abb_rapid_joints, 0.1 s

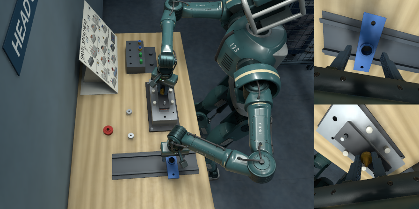R joints 91 1 -94 89 -89 86 -158, 389 87 131, 0 0 -100, 91 -41 0, 24. L joints 73 87 -89 118 81 -76 -50, 341 396 64, 0 0 -100, 99 12 0, 66. Torso joints 441. Base. Camera 452 875 1179, -3 -56 -83, -100 -2 5
T_ROB_R: MoveAbsJ [90.7,0.6,-93.9,89.1,-89.4,86.0,-157.5], vmax, fine, tool0;
T_ROB_R: g_MoveTo 23.6;
T_ROB_L: MoveAbsJ [72.6,86.6,-88.7,118.5,81.3,-76.5,-50.2], vmax, fine, tool0;
T_ROB_L: g_MoveTo 65.7;
Set_torso [441.4];
Set_base [0.0,0.0,0.0];

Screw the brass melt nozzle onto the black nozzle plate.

T_ROB_R: MoveAbsJ [90.6,0.9,-94.0,89.6,-89.6,86.0,-157.2], vmax, fine, tool0;
T_ROB_R: g_MoveTo 0.0;
